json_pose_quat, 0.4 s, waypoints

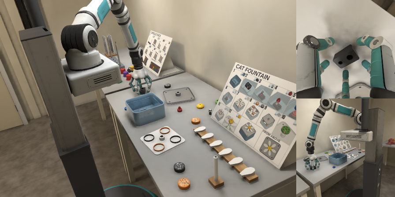R 440 361 26, 0 1 -100, 83 -56 0, 90, tips 0 -53 147, 50 -16 147, 31 43 147, -31 43 146, -50 -16 147. Base. Camera -122 -983 686, 36 82 -45, 87 -46 -14
{"arm": {"position": [0.440, 0.361, 0.026], "rotation": [0.002, -0.883, -0.469, -0.002], "gripper": 0.090, "thumb": [0.000, -0.053, 0.147], "index": [0.050, -0.016, 0.147], "middle": [0.031, 0.043, 0.147], "ring": [-0.031, 0.043, 0.146], "little": [-0.050, -0.016, 0.147]}, "base": [0.000, 0.000, 0.000]}

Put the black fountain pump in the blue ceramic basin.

{"arm": {"rotation": [0.002, -0.881, -0.473, 0.003], "gripper": 0.076, "thumb": [0.000, -0.044, 0.147], "index": [0.043, -0.014, 0.147], "middle": [0.027, 0.037, 0.147], "ring": [-0.026, 0.037, 0.146], "little": [-0.043, -0.014, 0.147]}, "base": [0.000, 0.001, 0.000]}
